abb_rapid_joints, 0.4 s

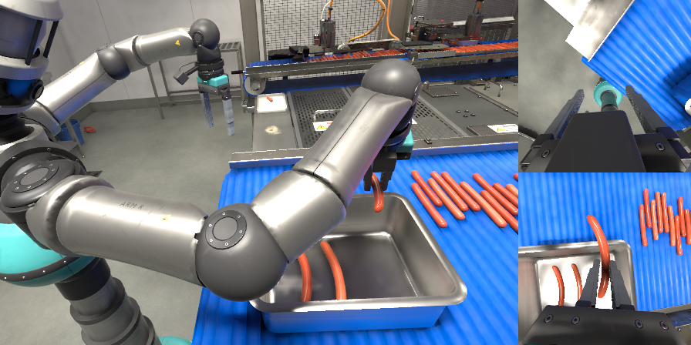R joints 99 75 -79 79 -84 87 -30, 459 -428 172, 37 15 -92, 56 -82 9, 17. L joints 108 16 -89 78 -74 99 -116, 435 6 184, 0 0 -100, 0 -100 0, 80. Torso joints 277. Camera 5 -622 510, 56 63 -54, 71 -70 -8
T_ROB_R: MoveAbsJ [98.8,75.0,-79.3,79.2,-84.1,87.0,-30.1], vmax, fine, tool0;
T_ROB_R: g_MoveTo 16.5;
T_ROB_L: MoveAbsJ [107.8,15.8,-88.8,78.1,-74.3,99.3,-116.2], vmax, fine, tool0;
T_ROB_L: g_MoveTo 80.0;
Set_torso [277.0];

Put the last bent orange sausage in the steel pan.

T_ROB_R: MoveAbsJ [97.2,84.4,-78.6,82.5,-81.7,88.3,-33.4], vmax, fine, tool0;
T_ROB_R: g_MoveTo 14.0;
T_ROB_L: MoveAbsJ [107.8,15.8,-88.8,78.2,-74.3,99.3,-116.1], vmax, fine, tool0;
